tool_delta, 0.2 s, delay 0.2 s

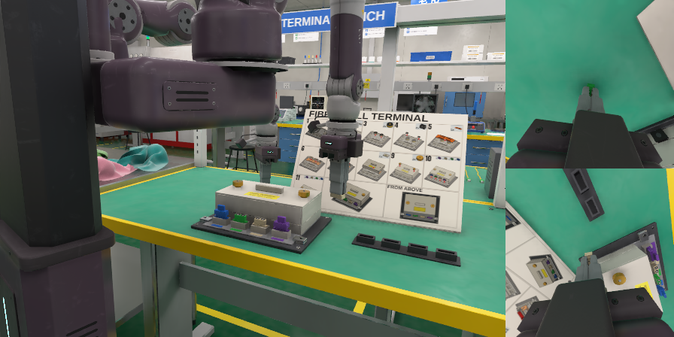R 199 207 778, 1 100 1, -72 1 -70, 5. L 45 283 1116, 0 100 0, 24 0 -97, 5. Base. Camera 308, 0 21 98, 100 -2 0

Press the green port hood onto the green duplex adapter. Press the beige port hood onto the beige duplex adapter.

R447598466499500476495 L500500500500500500495 B500500500
